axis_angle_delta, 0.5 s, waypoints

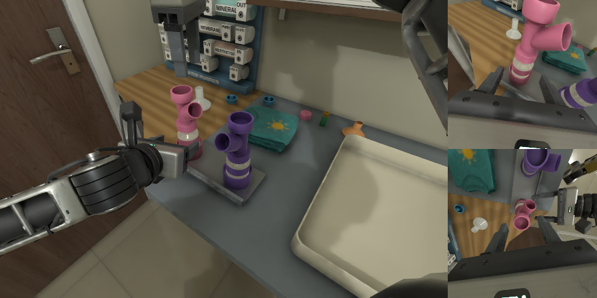R 502 -108 250, 0 0 -100, -83 55 0, 60. L 476 -57 90, 74 -52 -44, -58 -82 -1, 74. Base. Head -21 43. Camera 117 -30 394, 68 -26 -68, -36 -93 0

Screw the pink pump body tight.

right position: 1.8 1.1 -1.6; rotation: 0.00 -0.01 1.00 35.3
left position: 0.0 0.0 0.0; rotation: -0.37 0.32 -0.87 0.2
base: 0.0 0.0 0.0
